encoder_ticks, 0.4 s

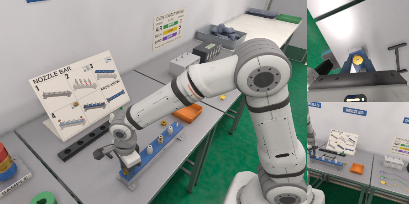R joints -24 23 111 0 46 133, 500 197 78, 0 0 -100, 95 -32 0, 37. Torso joints 455. Base. Camera 205 504 716, 43 -66 -61, -82 -57 4
1774,2305,3313,2046,2576,3563,37,455,0,0,2048

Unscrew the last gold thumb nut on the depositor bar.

1774,2305,3314,2047,2574,3939,18,455,0,0,2048
